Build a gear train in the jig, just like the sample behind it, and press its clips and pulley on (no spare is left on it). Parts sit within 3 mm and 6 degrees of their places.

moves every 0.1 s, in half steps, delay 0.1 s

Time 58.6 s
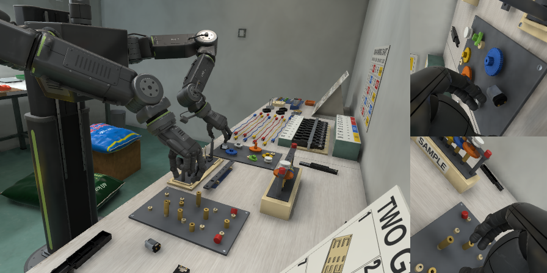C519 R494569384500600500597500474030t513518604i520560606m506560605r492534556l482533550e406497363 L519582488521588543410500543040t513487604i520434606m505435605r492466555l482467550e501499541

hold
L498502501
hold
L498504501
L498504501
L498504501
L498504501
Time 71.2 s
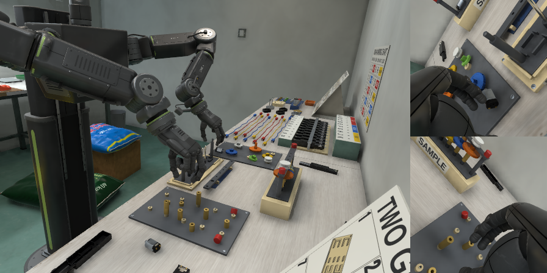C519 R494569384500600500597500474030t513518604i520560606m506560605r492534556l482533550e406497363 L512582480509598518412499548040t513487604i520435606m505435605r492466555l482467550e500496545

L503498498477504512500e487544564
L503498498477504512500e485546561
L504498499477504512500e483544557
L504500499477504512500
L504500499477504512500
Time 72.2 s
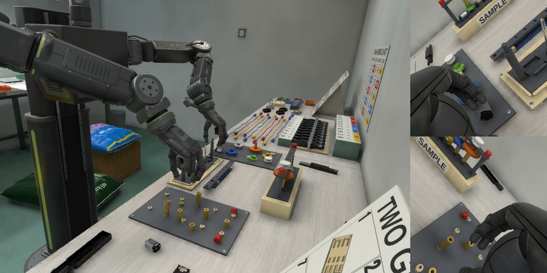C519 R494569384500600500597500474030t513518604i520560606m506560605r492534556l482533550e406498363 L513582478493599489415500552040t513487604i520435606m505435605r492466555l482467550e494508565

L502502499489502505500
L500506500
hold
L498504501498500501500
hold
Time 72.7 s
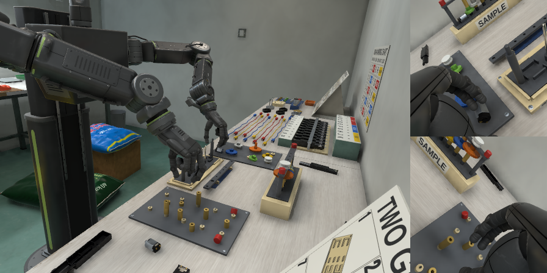C519 R494569384500600500597500474030t513518604i520560606m506560605r492534556l482533550e406498363 L514583478489598483416500553040t513487604i520435606m505435605r492466555l482467550e493509567

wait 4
L497500500
hold
hold
L498500501
L498502501
hold
hold
L496502498m500499500
L495500496
L494500495m500499501
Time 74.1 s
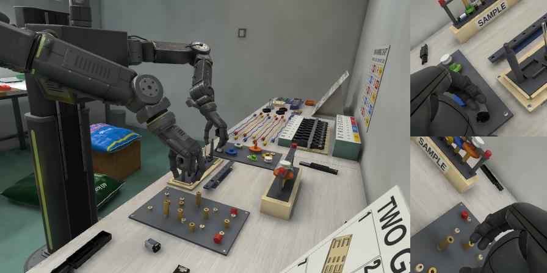C519 R494569384500600500597500474030t513518604i520560606m506560605r492534556l482533550e406498363 L514583477489598483415500553040t513487604i520435606m505435605r492466555l482467550e493510567

L495500494
L495502494
L492502493m501499501
L492502493m501498501
L492502493
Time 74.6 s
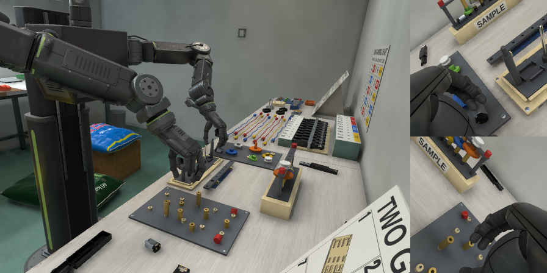C519 R494569384500600500597500474030t513518604i520560606m506560605r492534556l482533550e406498363 L513583476489598483415500553040t513487604i520435606m505435605r492466555l482467550e494510566

L494502495
L494502495
L494500495m499497501
L494502495
L494502495
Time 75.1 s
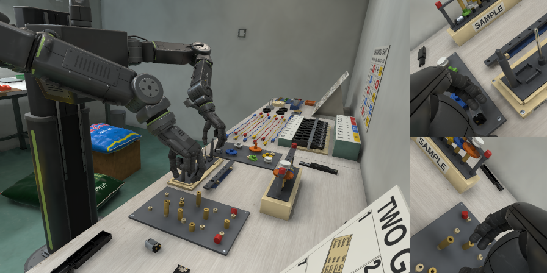C519 R494569384500600500597500474030t513518604i520560606m506560605r492534556l482533550e406498363 L512583475489598483415500553040t513487604i520435606m506435605r492466555l482467550e494510565

L495502494m500497501
hold
hold
hold
Lm499498501
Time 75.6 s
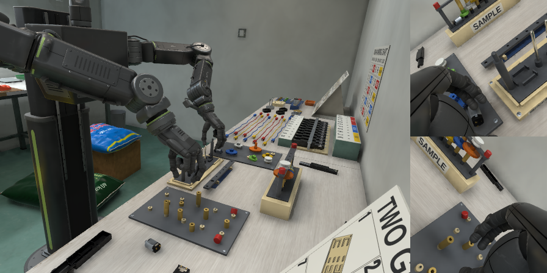C519 R494569384500600500597500474030t513518604i520560606m506560605r492534556l482533550e406498363 L511583474489598483415500553040t513487604i520435606m506434605r492466555l482467550e495510564

hold
hold
Lm500502499
hold
hold
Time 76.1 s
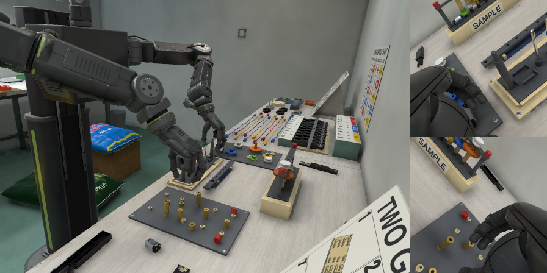C519 R494569384500600500597500474030t513518604i520560606m506560605r492534556l482533550e406498363 L512584474489598483415500553041t513487604i520435606m505432606r492466555l482467550e495510564

hold
Lt500496500i500505500m500504500
L498498501502502499500t500490500i500511500m500510500
L500498500502504499500t500488500i500513500m500512500
L502498499502506496500t500489500i500508499m500512500
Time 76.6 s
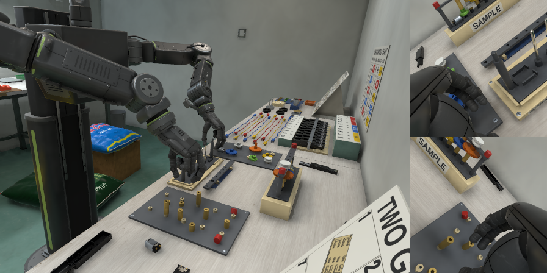C519 R494569384500600500597500474030t513518604i520560606m506560605r492534556l482533550e406498363 L512583474489598483415500553032t513484604i520440606m505438605r492466555l482467550e495510564

L504498499504508495500t500491500i500507499m500505500
L504498499505510494500t500497500m500505500
L506500498505512494500t500497500
L506500498508514494500t500497499i499501500m500503499
L508500497508514494500t500499500m500501500
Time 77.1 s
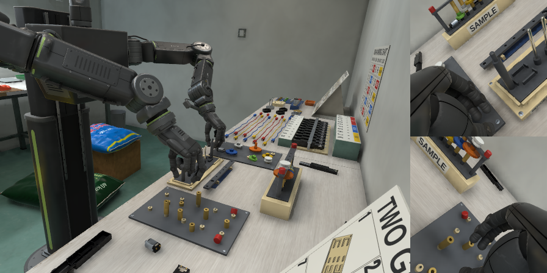C519 R494569384500600500597500474030t513518604i520560606m506560605r492534556l482533550e406498363 L512583474491599486419501558009t513472604i520451605m505450605r492466555l482467550e495509563

L508500497508516494500t500497499i499501500m500502499
L508500497507516492500t500494498i500503499m500503499r500500498l500500498
L506500498505516494500t499500500i501500500m500499500r500500501l501500500
L506498498507514492500r500500501l500500501e506484488
L508498497507514492500i500498501
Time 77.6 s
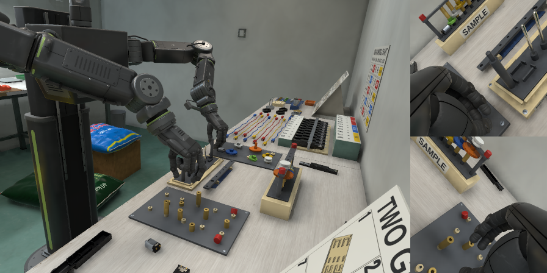C519 R494569384500600500597500474030t513518604i520560606m506560605r492534556l482533550e406498363 L514584473494599492425501566002t513467603i520453605m505453604r492466554l482467549e496508561

L508498497507514492500t500502501
L508500497507514492500
L508500497506514495500
L506500498506514495500e503498490
L506500498506512495500e502504496
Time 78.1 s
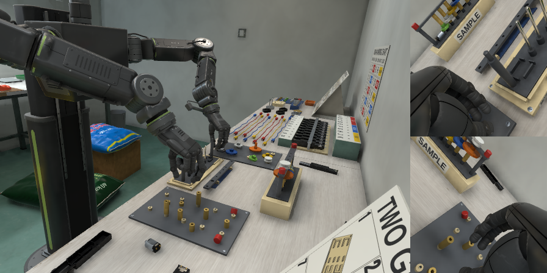C519 R494569384500600500597500474030t513518604i520560606m506560605r492534556l482533550e406497363 L516584473498600497432501573008t512471605i520451606m505451605r492466556l482467550e497505559

L504500499504510495500e500510497
L503498498502508496500e502506496
Le500504497
L500498500502504499500
hold
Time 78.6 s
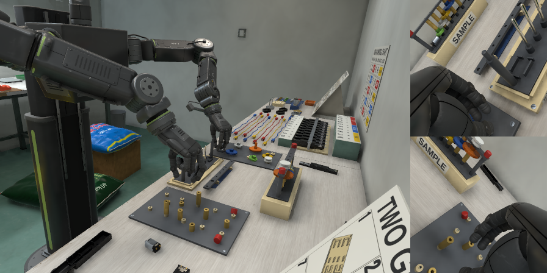C519 R494569384500600500597500474030t513518604i520560606m506560605r492534556l482533550e406497363 L517584472500600499437500577008t512471605i520451606m505451605r492466556l482467550e497506558

hold
hold
hold
L497502500
L497504500
L497508500
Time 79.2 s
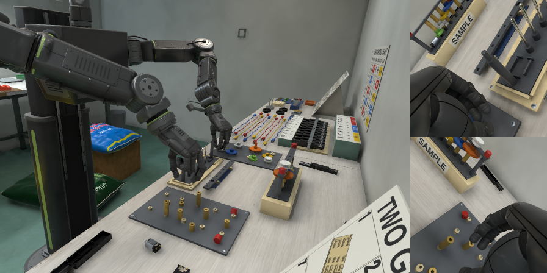C519 R494569384500600500597500474030t513518604i520560606m506560605r492534556l482533550e406498363 L517584472500600500437500578008t512471605i520451606m505451605r492466556l482467550e497506558

L498510501
L498514501
L500518503
L500516507
L504512512
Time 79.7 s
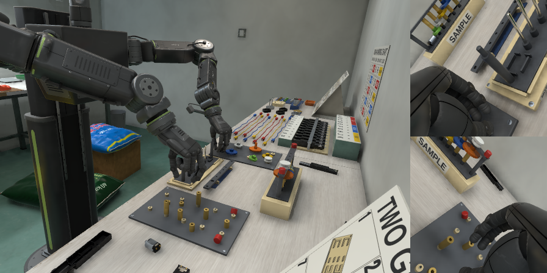C519 R494569384500600500597500474030t513518604i520560606m506560605r492534556l482533550e406498363 L517586472500600500437500578008t512471605i520451606m505451605r492466556l482467550e497507558

L506506518
L508502521
L509500523
L509500523
L509500523
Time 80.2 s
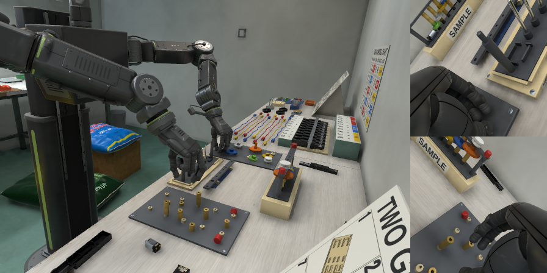C519 R494569384500600500597500474030t513518604i520560606m506560605r492534556l482533550e406498363 L519588475500600500437500578008t512471605i520451606m505451605r492466556l482467550e496508560

L508500521
L507498520e493508518
L506498518e493510518
L505498516
hold
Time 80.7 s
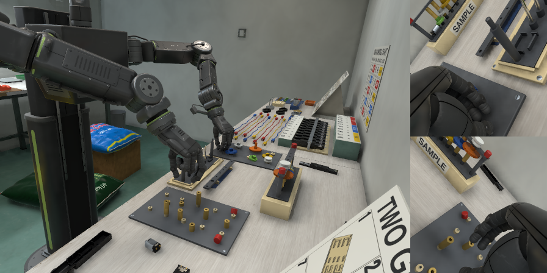C519 R494569384500600500597500474030t513518604i520560606m506560605r492534556l482533550e406498363 L521588479500600500437500578008t512471605i520451606m505451605r492466556l482467550e495509563

L502498506
hold
hold
hold
L497496500
L496494498
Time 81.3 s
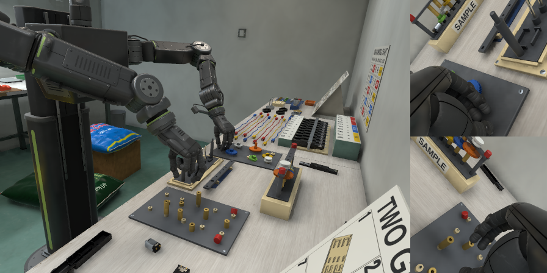C519 R494569384500600500597500474030t513518604i520560606m506560605r492534556l482533550e406498363 L521588480500600500437500578008t512471605i520451606m505451605r492466556l482467550e494509565

L495488496
L495482496
L496476498500498500500
L497472500
L500474503500494500500
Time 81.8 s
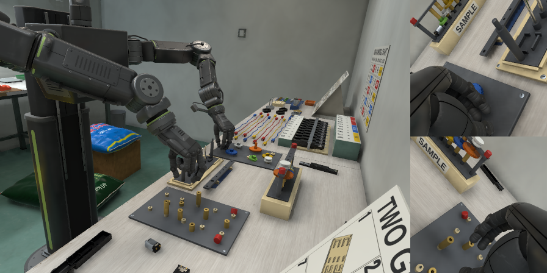C519 R494569384500600500597500474030t513518604i520560606m506560605r492534556l482533550e406498363 L521586480500600500437500578008t512471605i520451606m505451605r492466556l482467550e494508565

L501480504500490500500
L502486506500486500500
L502492506500484500500t500502500i500497500m500498500
L503494508500482500500t500508500i500492500m500492500
L503496508500482500500t500513500i500487500m500487500
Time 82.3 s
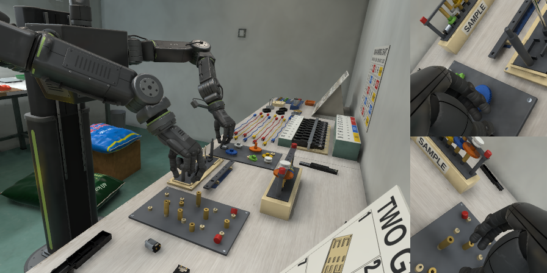C519 R494569384500600500597500474030t513518604i520560606m506560605r492534556l482533550e406498363 L521582481500600500432500574008t512471605i520450605m505450605r492466556l482467550e493507566

L503496508500482500500t500517500i500484500m500483500
L503496508500482500500i500488500
L503496508500482500500
L503496508500480497500
L503496508500480497500
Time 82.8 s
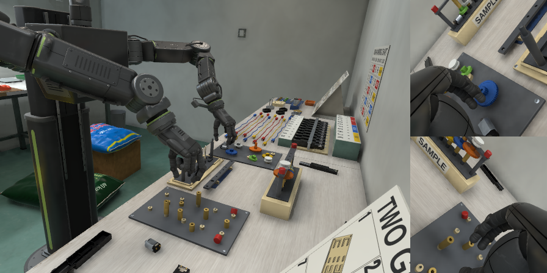C519 R494569384500600500597500474030t513518604i520560606m506560605r492534556l482533550e406498363 L522582482500600500424500565045t512489605i520432606m505432605r492466556l482467550e493508566

L503496508500480500500
L503496508500482500500
L503496508500484500500
L502496506500486500500
L502498506500490500500
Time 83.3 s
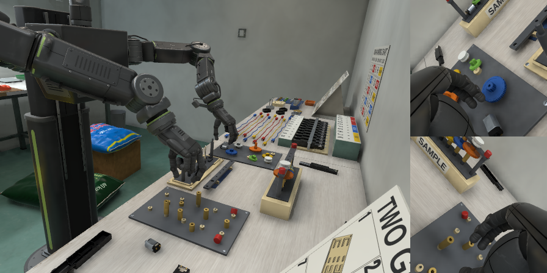C519 R494569384500600500597500474030t513518604i520560606m506560605r492534556l482533550e406498363 L523581483500600500416500555046t512490605i520432606m505431605r492466556l482467550e493509566

L501498504500492500500
hold
hold
hold
hold
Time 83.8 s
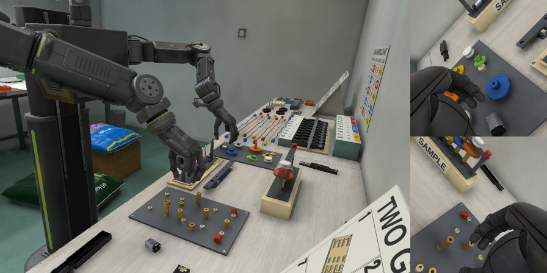C519 R494569384500600500597500474030t513518604i520560606m506560605r492534556l482533550e406498363 L524581484500600500414500550046t512490605i520432606m505431605r492466556l482467550e493509566

hold
L498504501
L500508503500502500500
L501516502500504500500
L502522503500506500500
L502526503e504506492
L502526503500504500500
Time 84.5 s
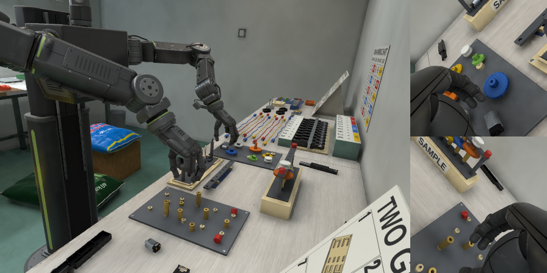C519 R494569384500600500597500474030t513518604i520560606m506560605r492534556l482533550e406498363 L524583484500600500414500552046t512490605i520432606m505431605r492466556l482467550e493510566

L501524502
L500518500
L498512501
L498506501
hold
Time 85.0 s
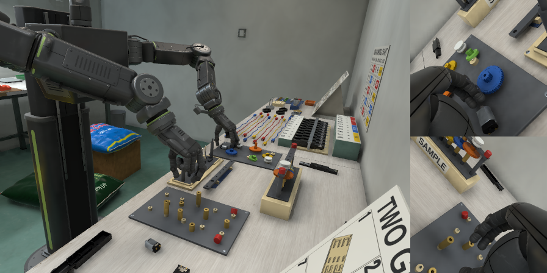C519 R494569384500600500597500474030t513518604i520560606m506560605r492534556l482533550e406498363 L525587484500600500415500553046t512490605i520432606m505431605r492466556l482467550e494511565

Lt500497500i500503500m500502500
Lt500494500i500505500m500505500
hold
Lt500495500i500505500m500505500
Lt500496500i500505500m500505500
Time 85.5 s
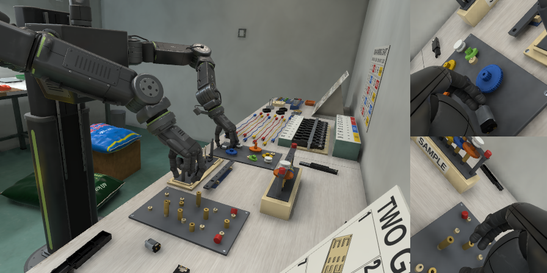C519 R494569384500600500597500474030t513518604i520560606m506560605r492534556l482533550e406498363 L525588485500600500415500553038t512486605i520436606m505435605r492466556l482467550e494512565

Lt500496500i500506500m500505500
Lt500496500i500506500m500505500
Lt500495500i500506500m500505500
Lt500500499i500506500m500505500
Lt500501500m501505500
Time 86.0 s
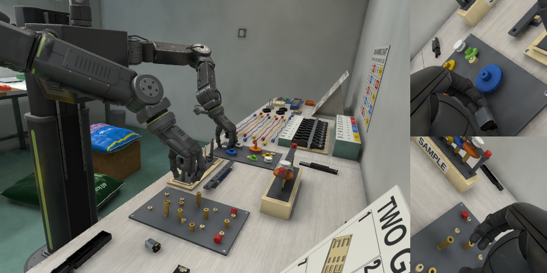C519 R494569384500600500597500474030t513518604i520560606m506560605r492534556l482533550e406498363 L525588485500600500415500553026t512481605i520443606m505442605r492466556l482467550e494512565

Li500501499m501505500
Lm500505500
Lm500506500
Lt501493499i499504500m500502499r500500499l500500499
Lt501488498i499506499m500503498r500500498l500500498
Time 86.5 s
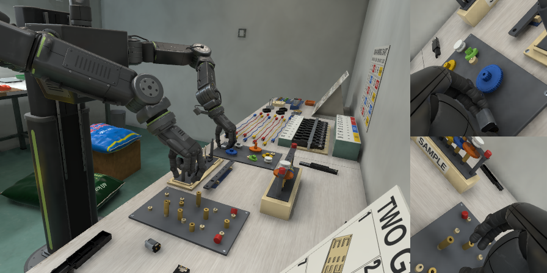C519 R494569384500600500597500474030t513518604i520560606m506560605r492534556l482533550e406498363 L525588485500600500415500553025t512484605i520446605m505447606r492466556l482467550e494512565

Rt500497500i500503500m500503500 Lt501487498i499506499r500500497l501500498
R498496501 L498496501i499506499m500505498l501500498
R498492501 L497490500t500488498r500500498l501499498
R498484501 L498482501r500500498
R497476500 L498472501r500500498l500500498
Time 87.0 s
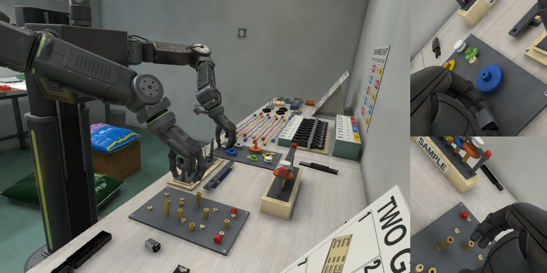C519 R494568384500600500597500474035t513516604i520563606m506563605r492534556l482533550e406497363 L525587485500600500415500553023t512482605i520447606m506446606r492466553l483467548e494511565

R497466500 L498460501
R497458502 L497448500i499506498r500500498l500500498
R497452502500500497500 L497440500498500501500
R498448507502498496500 L499434498497500502500
R497448510503496490500 L498434494490498507500r500499498l500499498e491470514
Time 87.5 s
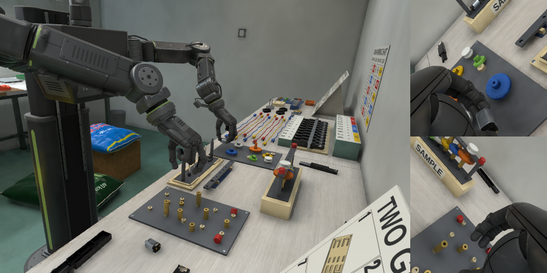C519 R494563384500600500597500474036t513515604i520563606m506563605r492534556l482533550e404495363 L524580484500600500415500553023t512482605i520447606m506446606r492466550l482466545e493508567

R496452515505492486500 L495436486484496512500
R495458521507488480500 L493442483477494519500
R495466526511484475500 L493444480471492524500
R495470531513484471500 L492446479466492528500r500499499
R495472534514482468500 L492446476464492529500
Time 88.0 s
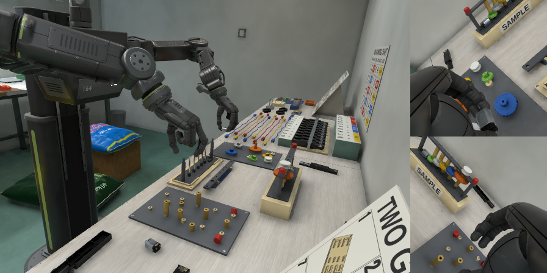C519 R494554387510599504597491479036t513515604i520563606m506563605r492534556l482533550e399495362 L524568482492599489414498551023t512482605i520447606m506446606r492465548l482465543e491504570

R495472534514482468500 L492446476463490530500
R495472534514482468500 L492446476463490530500
R496472532514482468500 L491448477463490530500
R495472531515482467500 L491448477463490530500
R495472531515482467500 L491450477463492527500e493498510
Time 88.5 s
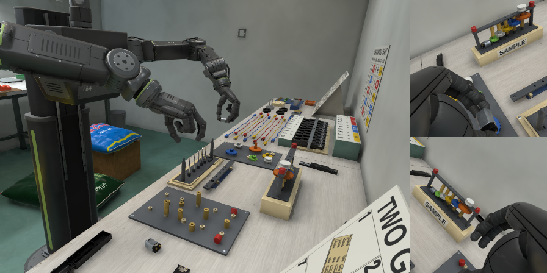C519 R494548393529595515596473489036t513515604i520563606m506563605r492534556l482533550e392499360 L522558476474590465412493546022t512482605i520447606m506446606r492465547l482465543e489504574

R495474531515482467500 L492452476463492527500
R495472531515482467500 L492454476464490529500t502489497r499499500
R497472530515482467500 L491458474463490530500
R498474534514482468500 L489464471463490530500
R499476536514482468500 L488470467464492529500
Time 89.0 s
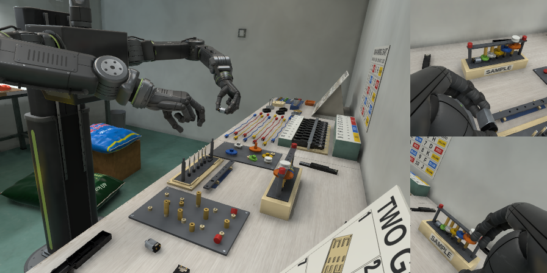C519 R495543400546584528588453496036t513515604i520563606m506563605r492534556l482533550e386505358 L520549471462573443411487543022t512482605i520447606m506447606r491464547l482465543e487504576

R498478538514482468500 L486476463464492529500
R500480540514482468500 L485480459464490529500
R502482543514482468500 L482486456464490529500
R504486546514482468500 L483488453463490527500
R507490550515482467500 L483492453463490530500
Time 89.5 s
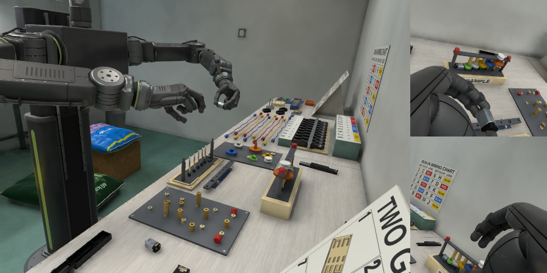C519 R495538407558570541577436501036t513515604i520563606m506563605r492534556l482533550e384516358 L517543463454549426411480542022t512482604i520447606m506447606r491464547l482465543e488508574

R510494550515482467500 L482492451463490530500
R511496552515482467500 L480492453463490530500
R509496553515484467500 L480492453463490530500
R508496551514484468500 L480494455464490529500
R508496548514486468500e527580537 L482494459466492528500
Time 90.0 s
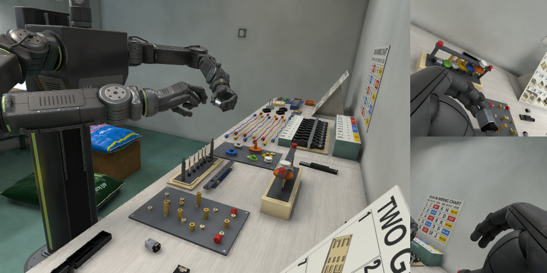C519 R497536418565553555561421504036t513515604i520563606m506563605r492534556l482533550e387535362 L514541453452520415413473542022t512482604i520447606m506447606r491464547l482465543e491513570

R509496546511486472500 L482494461469492523500
R508496544511488475500 L484494465473492520500
R506496538509490478500 L485494469476494518500
R502498533509490481500 L487494472480494517500
R502498526507492485500e521518515 L489496478482496513500t501489498m499506497e499544481
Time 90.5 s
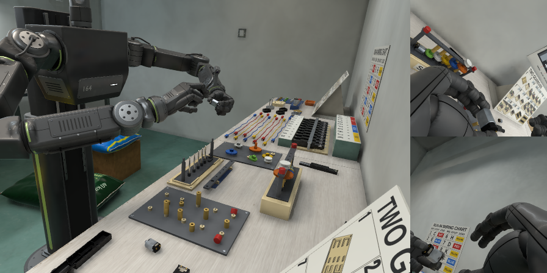C519 R499535427568536564546411502036t513515604i520563606m506563605r492534556l482533550e392547368 L512539446455495411416469544022t512482604i520447606m506447606r491464547l482465543e493522566

R501498522506494488500e519508509 L491496482485496511500e498538484
R502498516504496492500 L493498488
R503498510502496493500 L494498492494498505500
hold
hold
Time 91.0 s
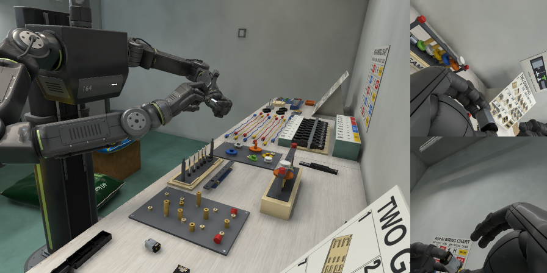C519 R500535431568529568539408500036t513515604i520563606m506563605r492534556l482533550e395550370 L511539442458484411417467545022t512482604i520447606m505447605r491464547l482465543e493528563

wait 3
R498498501
hold
L496496501
hold
hold
L497498500
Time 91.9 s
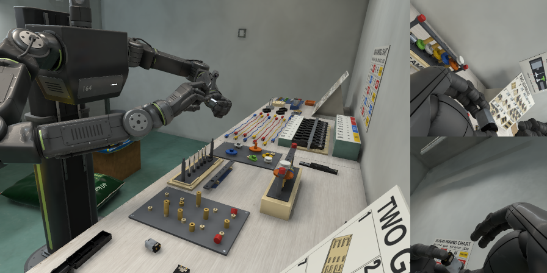C519 R500535431567528569538407501036t513515604i520563606m506563605r492534556l482533550e396549370 L510538442458483411417467545022t512482604i520447606m505447605r491464547l482465543e493528563

hold
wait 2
R501500504
R503500508
R507502510e512498503
R507502510e514498502
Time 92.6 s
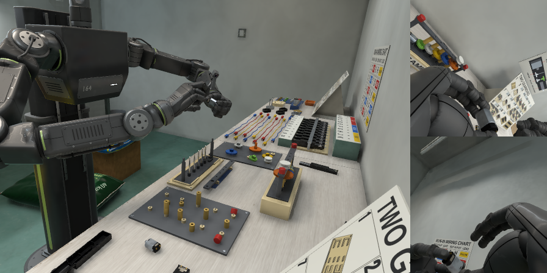C519 R501535432567528569538407501036t513515604i520563606m506563605r492534556l482533550e396550371 L510538442458483411417467545022t512482604i520447606m505447605r491464547l482465543e493528563

R508502511e515498504 Lt500489498m500505498
R508504511e514502505
R508504511e515504507
R508504511e513506508
R509502513e514508509
